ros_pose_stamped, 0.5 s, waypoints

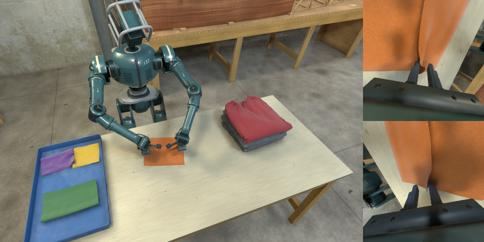R 415 -59 826, -52 8 -85, 84 -12 -53, 26. L 456 155 828, -53 8 -85, -84 12 53, 21. Base. Camera 1325 -137 1938, -67 24 -70, 33 94 0
right_pose: {position: {x: 0.4153, y: -0.0592, z: 0.8263}, orientation: {x: -0.727, y: -0.629, z: 0.180, w: 0.208}}
right_gripper: {position: 0.0260}
left_pose: {position: {x: 0.4561, y: 0.1554, z: 0.8278}, orientation: {x: 0.630, y: -0.726, z: -0.210, w: 0.180}}
left_gripper: {position: 0.0211}
base: {forward: 0.0000, left: 0.0000, turn_left: 0.000}

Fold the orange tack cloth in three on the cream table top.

right_pose: {position: {x: 0.4178, y: -0.0603, z: 0.8350}, orientation: {x: -0.727, y: -0.629, z: 0.180, w: 0.208}}
right_gripper: {position: 0.0300}
left_pose: {position: {x: 0.4592, y: 0.1545, z: 0.8356}, orientation: {x: 0.629, y: -0.727, z: -0.208, w: 0.184}}
left_gripper: {position: 0.0305}
